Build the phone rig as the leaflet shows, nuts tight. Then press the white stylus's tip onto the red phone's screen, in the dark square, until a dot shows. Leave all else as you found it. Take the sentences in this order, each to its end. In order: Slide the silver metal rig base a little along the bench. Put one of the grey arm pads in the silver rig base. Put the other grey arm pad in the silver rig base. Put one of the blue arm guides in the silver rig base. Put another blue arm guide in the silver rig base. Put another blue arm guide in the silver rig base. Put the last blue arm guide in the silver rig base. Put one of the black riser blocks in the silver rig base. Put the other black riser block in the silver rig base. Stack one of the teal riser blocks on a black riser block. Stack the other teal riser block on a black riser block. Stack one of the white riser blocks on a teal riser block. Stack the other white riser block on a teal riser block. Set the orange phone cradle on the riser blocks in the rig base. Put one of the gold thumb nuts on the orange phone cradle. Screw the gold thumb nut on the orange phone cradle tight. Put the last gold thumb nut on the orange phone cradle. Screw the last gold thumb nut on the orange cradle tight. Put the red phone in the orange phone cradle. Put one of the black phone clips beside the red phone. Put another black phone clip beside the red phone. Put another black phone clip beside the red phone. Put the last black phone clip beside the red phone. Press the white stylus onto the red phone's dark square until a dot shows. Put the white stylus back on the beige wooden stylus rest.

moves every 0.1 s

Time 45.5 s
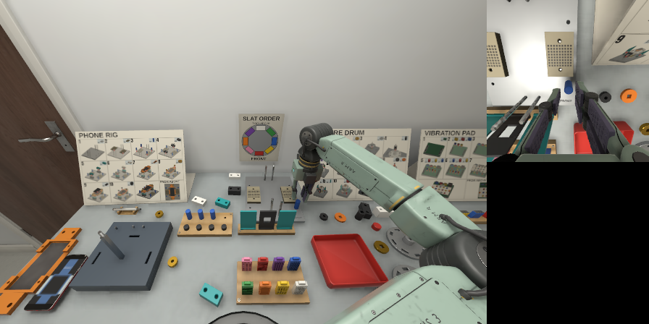C536 R554616359500600500600500499026e586566275 E500536

R469457495
R452469493
R441486491500500500497
R434499491
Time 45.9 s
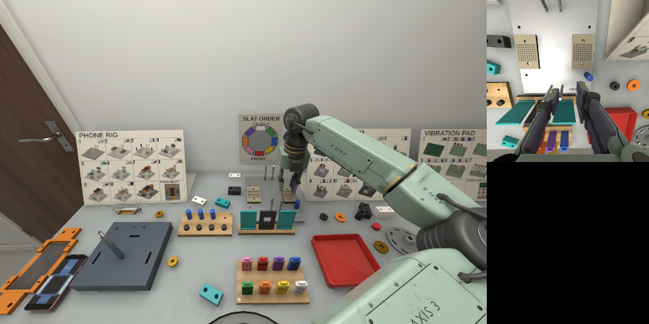C536 R537603356500600500600500499029e582558280 E500536

R433504491
R434507490
R433507489
R435506490
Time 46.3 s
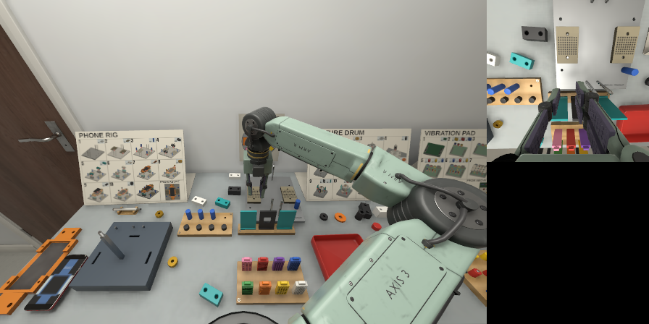C536 R510605352501600500600499499027e575555291 E500536

R435506490e473496535
R437507491
R440508491
R450510492
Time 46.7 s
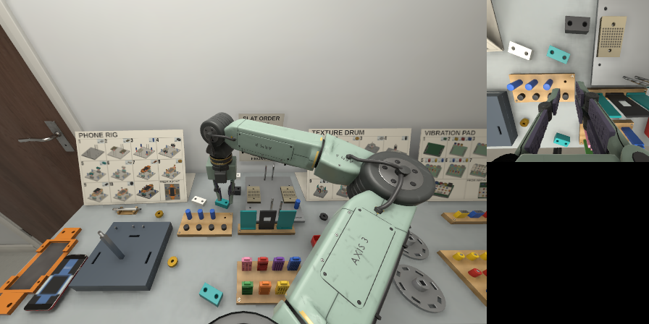C536 R483608348501600500600499499027e562552305 E500536

R465512495
R482515498
R493515499
R500510500
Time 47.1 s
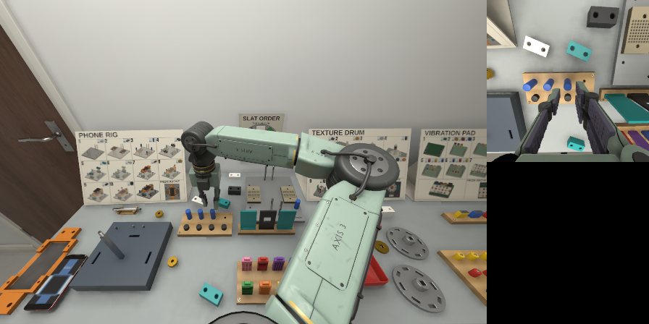C536 R474613347501600500600499499027e557553311 E500536

R500504500
hold
hold
hold
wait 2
